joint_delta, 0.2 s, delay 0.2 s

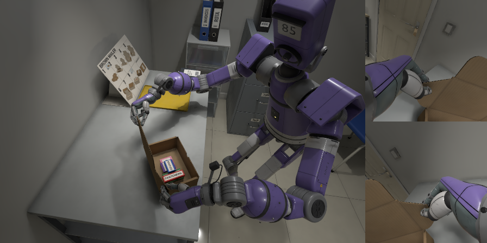R joints 62 35 -18 96 53 -55 61, 650 -167 184, 28 78 -55, 94 -35 -2, 0, tips 15 38 124, 23 51 126, 6 52 124, -10 42 57. L joints 63 37 -22 97 53 -53 64, 647 157 185, 28 -78 -56, -94 -34 0, 0, tips 15 -39 124, 21 -52 125, 4 -53 125, -13 -52 122. Torso joints 421. Base. Camera 740 446 805, -31 -63 -71, -92 39 4

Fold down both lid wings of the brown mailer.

R429406493677112358805501t503518494i499493497m500495497r500500499 L427400499674095334819500t502483494i499508497m500502499r501505498 B500500500
